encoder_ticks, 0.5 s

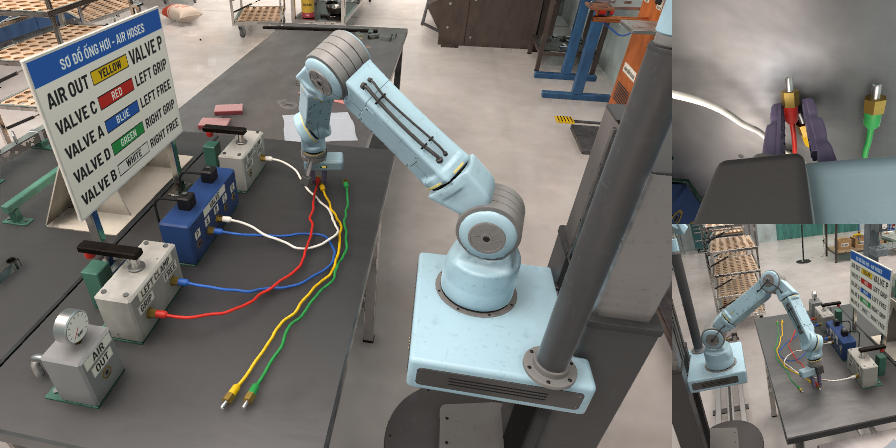R joints 10 48 -37 104 28 32 4, 489 -347 14, 5 -26 -96, -98 -21 0, 19. Torso joints 505. Base. Camera 199 798 692, 16 -80 -58, -98 -20 0
2165,2590,1627,3229,2365,2415,2094,19,505,0,0,2048

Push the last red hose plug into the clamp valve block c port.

2170,2592,1631,3226,2365,2420,2091,31,505,0,0,2048
